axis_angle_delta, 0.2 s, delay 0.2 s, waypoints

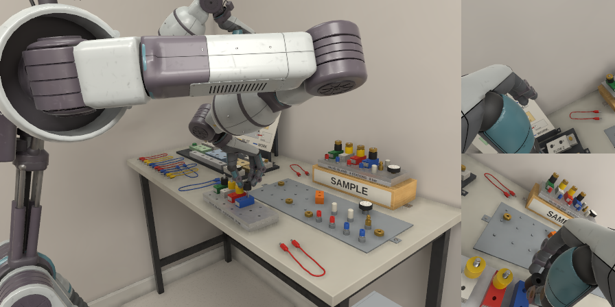R 547 -58 959, 4 -2 -100, 96 -26 4, 18, tips 22 38 153, 34 77 155, 8 77 154. L 752 159 1326, 0 0 -100, -100 0 0, 119, tips 22 14 152, 30 -130 154, 6 -130 154. Camera -125 -869 1372, 58 76 -29, 78 -62 -7

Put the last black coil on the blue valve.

right position: 0.0 -0.1 -2.1; gripper: 0.4; thumb: 0.1 1.0 -0.3; index: -0.1 -0.5 -0.1; middle: 0.0 -0.5 -0.2
left position: 0.0 0.0 0.0; rotation: 0.21 -0.98 0.05 0.8
